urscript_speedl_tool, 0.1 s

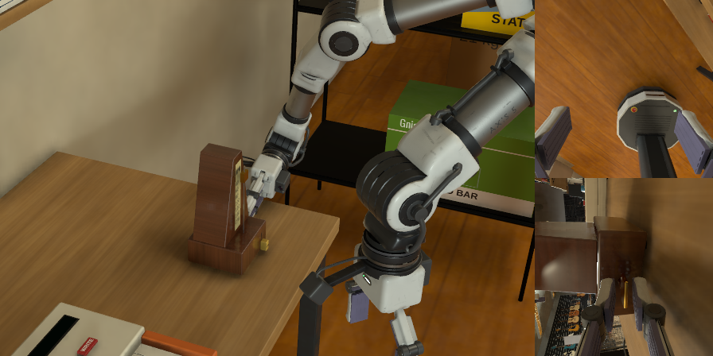R -18 973 1434, -36 22 -91, -3 97 25, 17. L 149 717 783, 0 100 0, -40 0 92, 96. Camera 1766, 1 53 85, 100 -2 0

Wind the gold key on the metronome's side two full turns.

speedl(in_tool([0.000, 0.004, 0.006, 0.06, -0.02, 1.99]), a=5) # right
rq_move(229) # right
speedl(in_tool([0.000, 0.000, 0.000, 0.00, 0.00, 0.00]), a=5) # left
rq_move(0) # left
